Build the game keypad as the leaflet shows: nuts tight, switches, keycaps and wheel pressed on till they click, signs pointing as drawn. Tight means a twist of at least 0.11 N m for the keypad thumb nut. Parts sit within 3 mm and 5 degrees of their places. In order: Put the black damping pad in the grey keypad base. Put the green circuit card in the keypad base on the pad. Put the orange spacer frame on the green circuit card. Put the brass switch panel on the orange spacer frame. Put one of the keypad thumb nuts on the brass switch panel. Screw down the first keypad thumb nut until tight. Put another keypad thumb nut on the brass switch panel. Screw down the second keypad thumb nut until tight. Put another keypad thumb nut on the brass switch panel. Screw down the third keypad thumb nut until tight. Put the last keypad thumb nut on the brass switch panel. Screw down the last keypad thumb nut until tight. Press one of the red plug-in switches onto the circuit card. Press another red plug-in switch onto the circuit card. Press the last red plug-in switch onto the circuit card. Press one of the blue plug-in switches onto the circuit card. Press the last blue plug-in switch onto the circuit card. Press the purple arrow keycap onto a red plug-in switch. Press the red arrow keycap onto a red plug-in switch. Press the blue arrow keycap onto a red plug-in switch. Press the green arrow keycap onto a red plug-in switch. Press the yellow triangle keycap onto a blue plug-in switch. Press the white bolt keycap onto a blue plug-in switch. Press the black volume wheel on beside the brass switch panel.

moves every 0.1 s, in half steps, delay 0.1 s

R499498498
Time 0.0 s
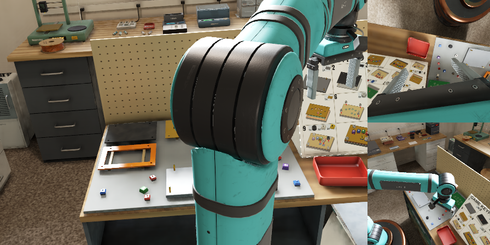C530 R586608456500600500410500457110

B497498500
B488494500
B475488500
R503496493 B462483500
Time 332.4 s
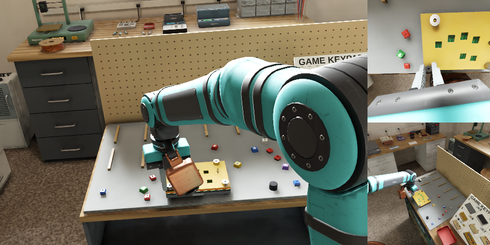C530 R485666444500600500597500525017

R500498497500556500500
R500498497500588500500
R500498497500614500500
R499498498500630500500
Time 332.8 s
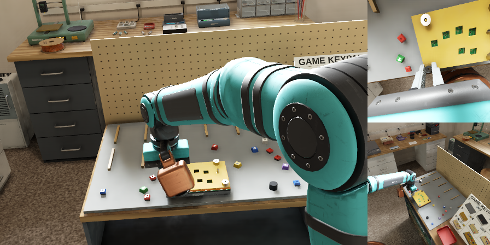C530 R485666444500600500600500495017

R499498498501634502500
R499498498501636502500
R499498498501636502500
R500498500501638502500
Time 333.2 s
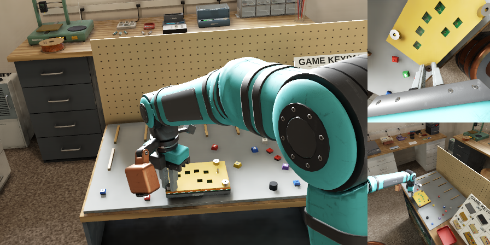C530 R484666444501600500572499431016

R499498498501638502500
R499498498501638502500
R499498498501636502500
R499498498501636502500
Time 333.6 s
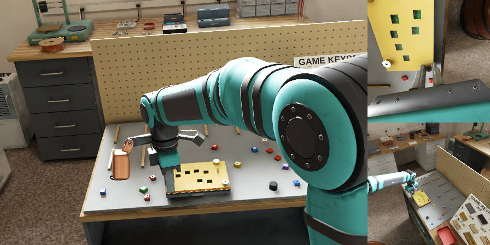C530 R484666445500600500507500400016

R499498498501636502500
R500498497501638502500
R500500497501638502500
R499500498500638500500
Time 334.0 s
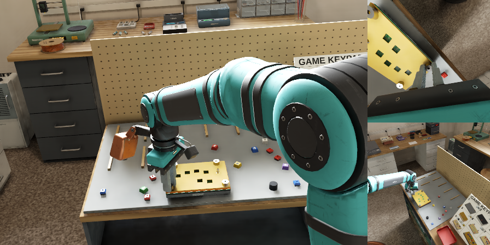C530 R484666445500600500439500421016

R499500498500636500500
R499498498500636500500
R499498498500636500500
R499498498500638500500
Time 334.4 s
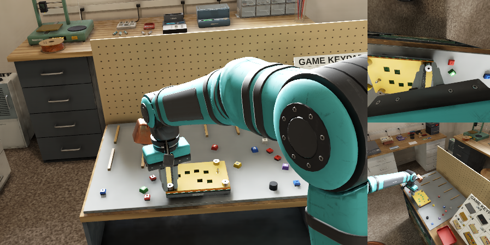C530 R485666445500600500402500482016

R500498497500638500500
R500498497500638500500
R500498497500636500500
R500500497500636500500
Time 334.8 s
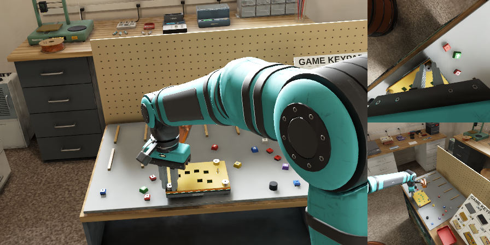C530 R485666445499600500410499544016

R500498497500636500500
R500498497498638501500
R500498497498638501500
R499498498498638501500
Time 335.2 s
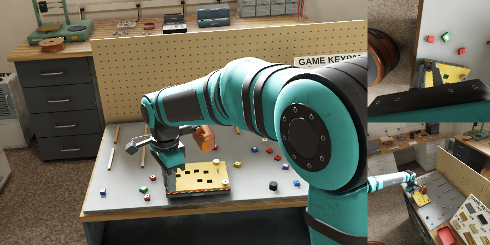C530 R485666445500600501471499596016

R499498498498636501500
R502498499498636501500
R502498499498628501500
R500498497498608501500
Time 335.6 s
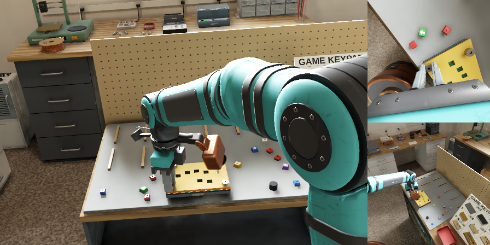C530 R485666444500600501534499594016

R500498497498580501500
R500498497498548501500
hold
hold
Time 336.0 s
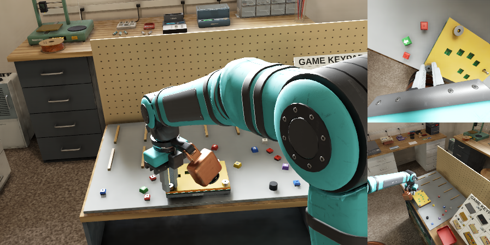C530 R485666444500600501576500565016

hold
hold
hold
R502498499500500500515
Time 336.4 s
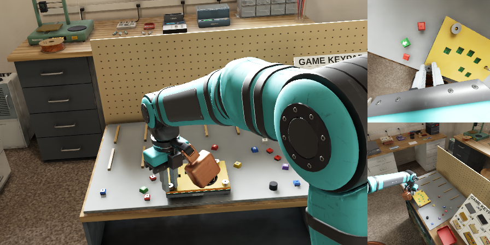C530 R485666444499600500577500563016

R502498499500500500510
hold
hold
R499496498500490500500
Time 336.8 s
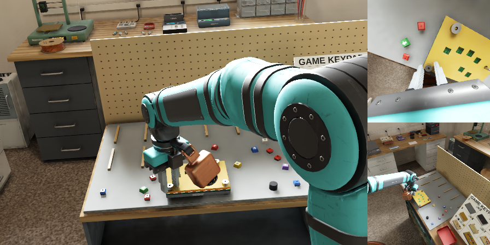C530 R485666444499600500577500563026

R500496497500472500500
R500496497500444500500
R500496497500412500500
R502498499502386499500
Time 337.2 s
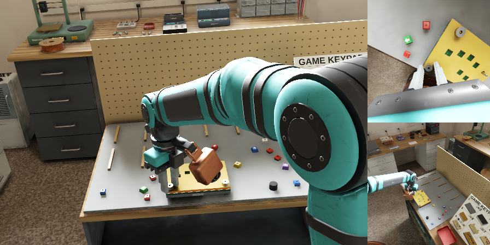C530 R485666444499600500561500579026

R502498499502372499500
R502498499502366499500
R499498498500364500500
R499498498500362500500
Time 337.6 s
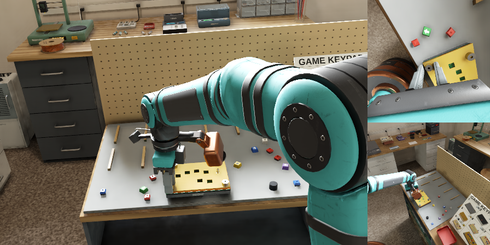C530 R485666444500600500505500600026

R499498498501362502500
R500498500501362502500
R500498500501364502500
R500498500503364500500
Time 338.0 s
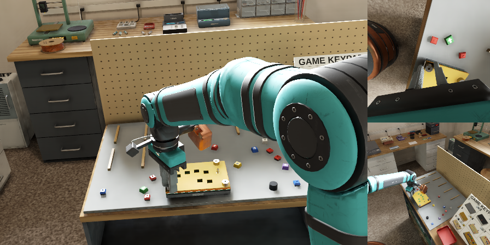C530 R485666445499600499430500572026

R500498500503364500500
R500498500503362500500
R502498499500362500500
R502498499500362500500
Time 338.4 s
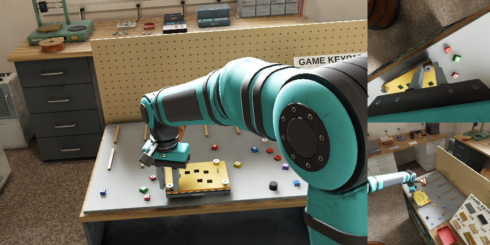C530 R485666445500600500401500516026

R500498497500364500500
R500496497501364502500
R500496497501364502500
R502496499500364500500
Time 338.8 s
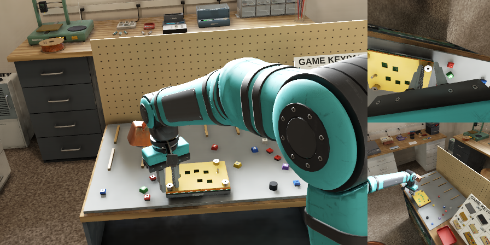C530 R484666445500600500421500439026

R503498500500364500500
R500500500500362500500
R502500499500362500500
R502500499500362500500
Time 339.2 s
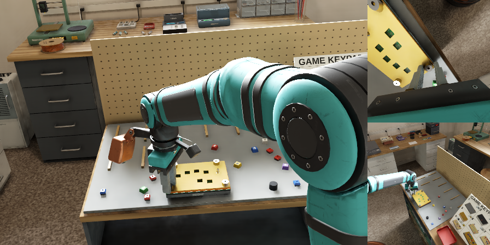C530 R484666445500600500482500402026

R502498499500364500500
R502498499500364500500
R502498499500364500500
R502498499500362500500
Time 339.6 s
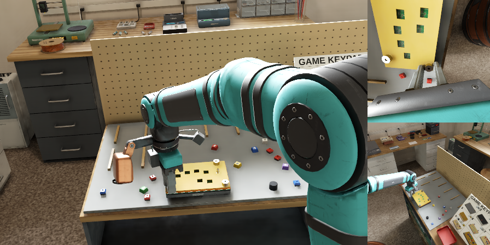C530 R484666445500600500544500410026

R502496499500362500500
R500496500500362500500
R500496500500364500500
R500498500502372499496
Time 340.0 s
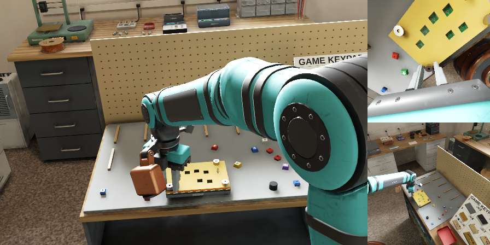C530 R484666444499600500596501472026

R502498499502392499500
R500498497502420499500
R500496497499452498500
hold
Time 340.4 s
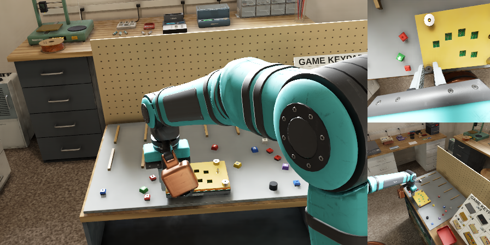C530 R485666444499600500598501519022

hold
hold
R502498499
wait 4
R502498499501500502496
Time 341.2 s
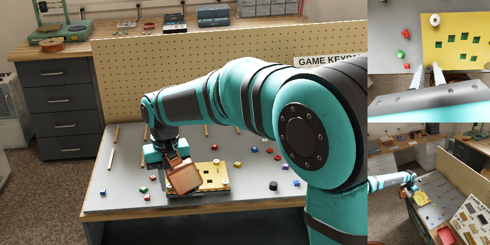C530 R485666444500600500597500525022

hold
R502498499500500500496
hold
hold
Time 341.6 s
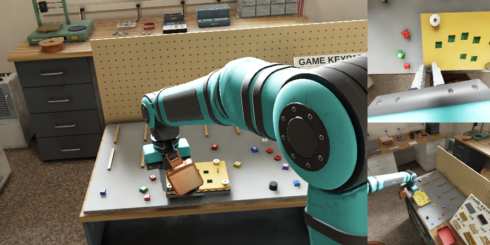C530 R485666444500600500597500525017

hold
R500496497500502500500
R500496497500518500500
R500496497500540500500
R500496497500574500500
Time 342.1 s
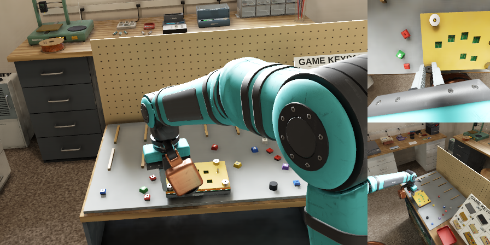C530 R485666444500600500598500521017

R500496497500602500500
R499496498500622500500
R499496498500632500500
R499496498501636502500
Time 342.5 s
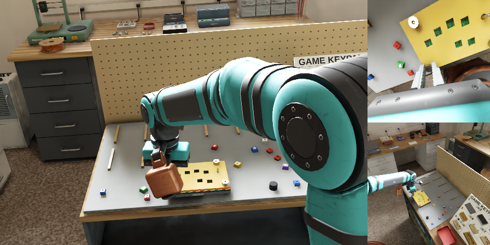C530 R485666444500600500595500469017

R499496498501638502500
R499496498501638502506
R499496498500636503500
R499496498501636502500
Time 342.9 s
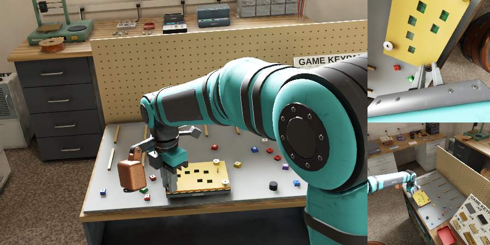C530 R484666444501600500558500419017

R502496499501636502500
R502496499500638500500
R502496499500638500500
R500496497500638500500
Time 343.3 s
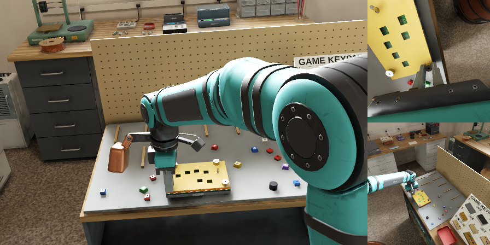C530 R484666445500600500480500402016

R500496497500636500500
R500496497500636500500
R500496497500636500506
R500496497500638500500
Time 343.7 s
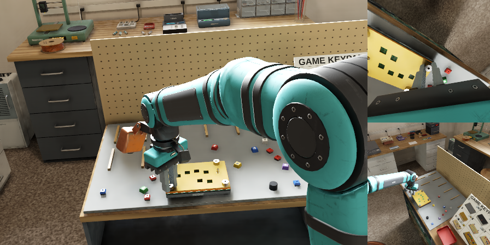C530 R484666445499600500426499433016

R500496497500638500500
R500496497500638500500
R500496497500636500500
R500496497500636500500
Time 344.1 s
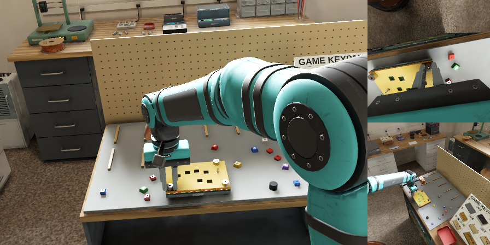C530 R485666445499600500400499510016

R500496497499636498500
R500496497498636501500
R500496497498638501500
R500496497498638501500
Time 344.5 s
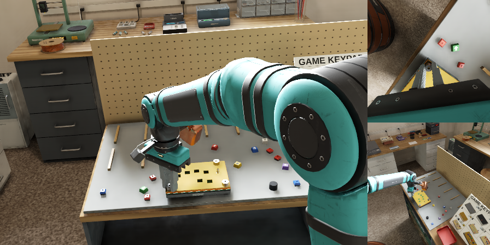C530 R485666445499600501432499573016

R500496497498638501500
R500496497497636500500
R500496497497636500500
R499496498497636500500
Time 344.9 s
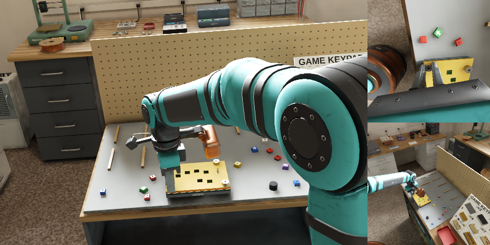C530 R485666444499600501498499600016

R499496498498636501500
R499496498500620500500
R499494498500596500500
R499494498500562500500
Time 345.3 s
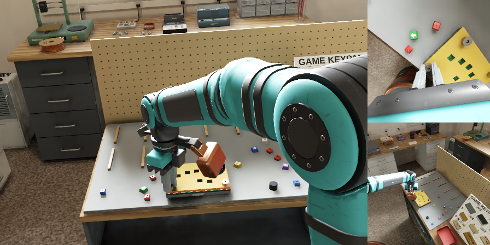C530 R485666444500600500557500582016

R499494498500534500500
hold
hold
hold
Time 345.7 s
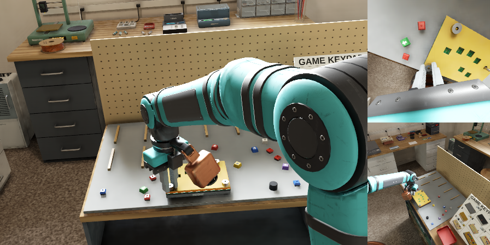C530 R485666444500600500577500563016

hold
R499494498501500502515
R499494498501500502510
R500496500500496500500
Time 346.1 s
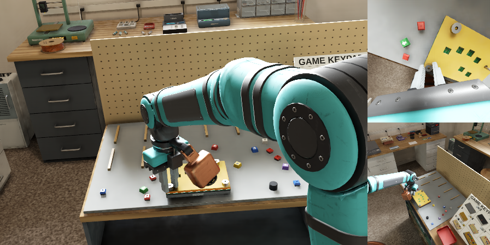C530 R485666444500600501578500563031

R502500499500480500500
R502502499500458500500
R502500499500426500500
R502498499500398500500
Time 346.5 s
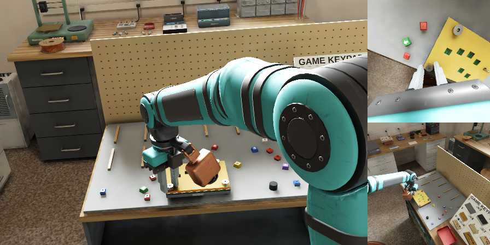C530 R485666444500600500570500572026

R501498502500378500500
R500498500500368500500
R500498500500364500500
R499498498502364499500
